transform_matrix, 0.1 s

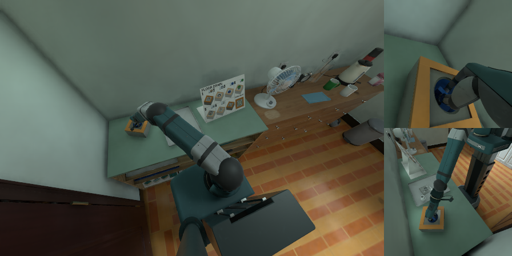R 699 349 868, 6 3 -100, 89 46 7, 0, tips 18 35 124, 16 56 126, 7 45 63. Base. Camera 5 148 1728, 50 -19 -85, -36 -93 0
matrix: -0.460 0.886 0.063 0.699 0.888 0.459 0.033 0.349 0.001 0.071 -0.997 0.868; gripper: 0.000; thumb: 0.018 0.035 0.124; index: 0.016 0.056 0.126; middle: 0.007 0.045 0.063
base: 0.000 0.000 0.000

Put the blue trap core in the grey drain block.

matrix: -0.459 0.886 0.064 0.697 0.888 0.458 0.033 0.348 0.000 0.072 -0.997 0.868; thumb: 0.019 0.058 0.115; index: 0.021 0.031 0.114; middle: 0.007 0.045 0.062
